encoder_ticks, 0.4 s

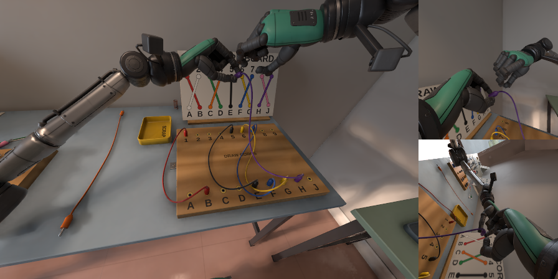R joints 114 75 -70 112 124 -54 -57, 538 -181 1068, 56 25 -79, 4 95 32, 13, tips 17 27 106, 18 67 108, 6 43 74, -10 41 66, -22 39 60. L joints 84 22 -55 91 108 -29 0, 560 -156 1052, -15 -87 -47, -60 46 -66, 1, tips 15 -35 124, 16 -57 125, 7 -45 63, -10 -43 56, -22 -41 51. Torso joints 130. Base. Camera 214 -18 1167, 71 -18 -68, -19 -98 6
3342,2905,1252,3317,3458,1439,1400,13,17,27,106,18,67,108,6,43,74,-10,41,66,-22,39,60,3001,2296,1417,3086,3271,1718,2049,1,15,-35,124,16,-57,125,7,-45,63,-10,-43,56,-22,-41,51,130,0,0,2048

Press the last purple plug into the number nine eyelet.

3339,2899,1251,3314,3453,1445,1400,14,17,27,107,18,67,108,6,43,74,-10,41,65,-21,39,60,3001,2295,1418,3086,3272,1717,2049,0,17,-46,120,18,-46,122,7,-45,63,-11,-42,56,-21,-41,52,130,0,0,2048
